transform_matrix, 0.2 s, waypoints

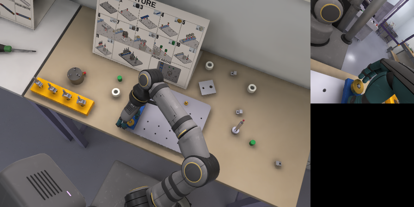R 295 170 64, 0 0 -100, -91 42 0, 40, tips 13 13 104, 17 65 105, 3 66 105. Base. Camera 9 -63 1126, 34 16 -93, 44 -90 1
matrix: -0.418 -0.909 -0.001 0.295 -0.909 0.418 0.001 0.170 -0.001 0.001 -1.000 0.064; gripper: 0.040; thumb: 0.013 0.013 0.104; index: 0.017 0.065 0.105; middle: 0.003 0.066 0.105
base: 0.000 0.000 0.000

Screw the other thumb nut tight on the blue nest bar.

matrix: -0.418 -0.908 0.000 0.295 -0.908 0.418 0.000 0.170 0.000 0.000 -1.000 0.063; gripper: 0.033; thumb: 0.013 0.017 0.104; index: 0.017 0.061 0.105; middle: 0.003 0.062 0.105
